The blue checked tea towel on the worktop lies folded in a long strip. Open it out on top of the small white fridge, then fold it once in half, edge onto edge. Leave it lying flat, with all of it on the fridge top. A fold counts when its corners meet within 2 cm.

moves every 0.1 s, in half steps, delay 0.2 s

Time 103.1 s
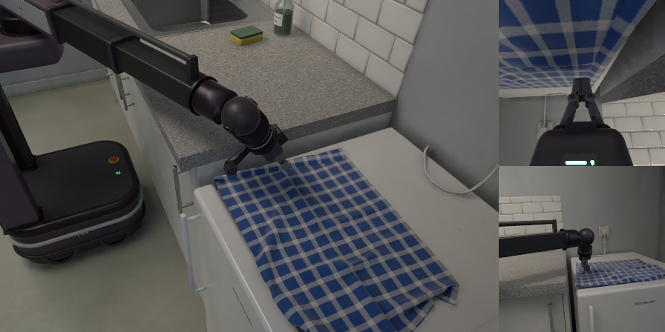C542 R526645416551582526457499590000e479605418

R558508514498500510500
R532510510496500511500
R516512507494500515500
R512518508492498522500
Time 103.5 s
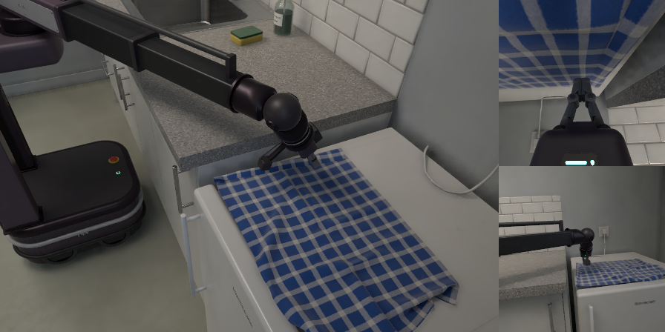C542 R542647419545586524457497590000e498605421

R516520510489498527500
R516518510490498526500
R511512507493500519500
R502506512
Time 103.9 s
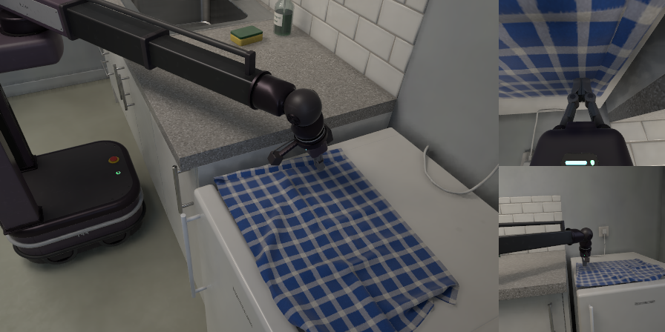C542 R545651421530593519456496590000e508605425

R495502519500500503500
R489500527501500502500
R487498534501500502500
R486498540501500502500
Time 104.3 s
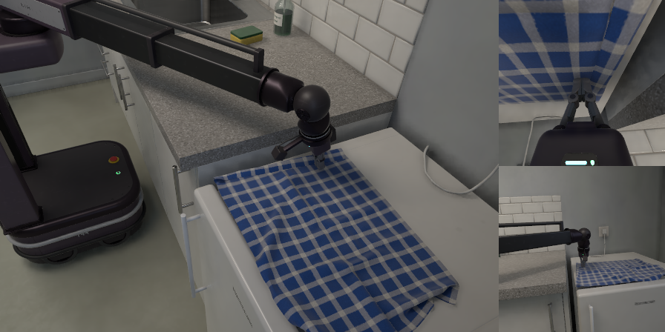C542 R545652424524595517457495590000e512605429

R485500541
R485500541501500502500
R485500538504498502500
R490500532
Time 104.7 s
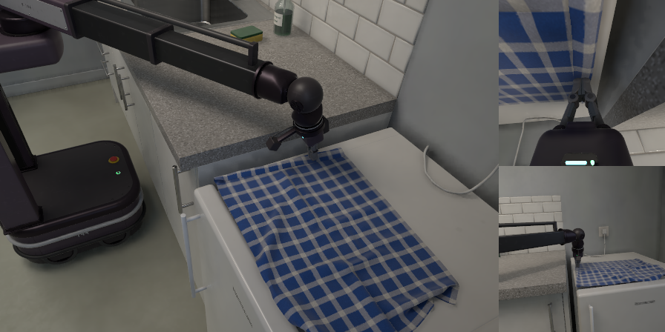C542 R542652433523596518457494590000e509605436

R492500522
R495496509503500495500
R499490498507502486500
R501484492513502479500
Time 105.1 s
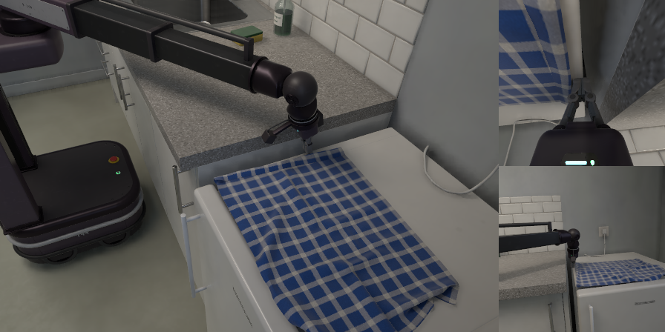C542 R540652439523595520456492589000e507605441

R501476492517500473500
R501476492515500474500
R499482493512500483500
R500492497507500489500
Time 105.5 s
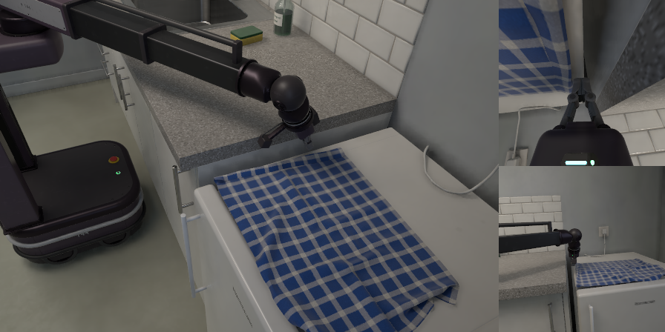C542 R540648437538588528455491589000e501605437

hold
R501498502
hold
R499500498500498500518
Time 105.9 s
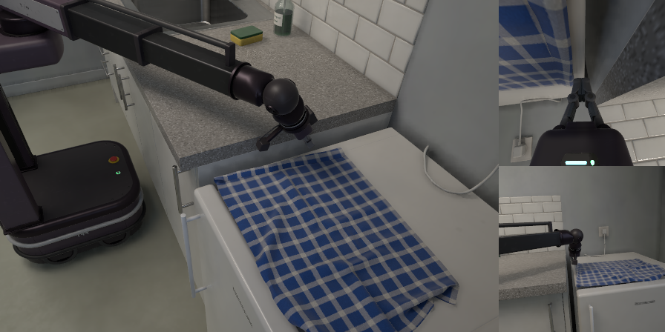C542 R540646437544584532455490589000e497605435

R494500492495486497500
R487500482489470493500
R481500471484450487500
R476500465482436484500
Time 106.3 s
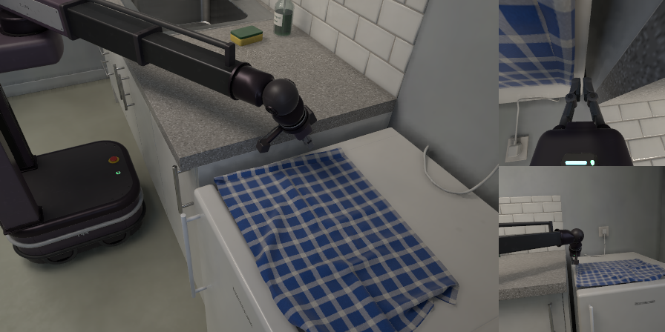C542 R539646436543584533448493585009e497605434

R473502465482430484500
R474504472481430487500
R474506478484432490500
R475508482485432494500
